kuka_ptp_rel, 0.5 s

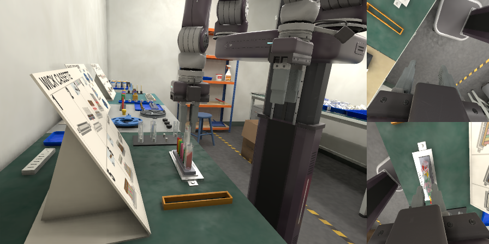R joints -30 58 15 97 1 10 -38, 389 1 126, 0 0 -100, 92 -38 0, 18. L joints 1 -1 60 117 -1 4 -85, 267 192 232, 0 0 -100, -100 -8 0, 50. Torso joints 889. Base. Camera 746 456 284, -58 -78 -24, -81 59 6

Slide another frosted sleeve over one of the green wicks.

R: PTP_REL {A1 -0.03, A2 1.82, A3 0.23, A4 -1.44, A5 0.06, A6 -0.61, A7 -0.03}
R: GRIP(14.8)
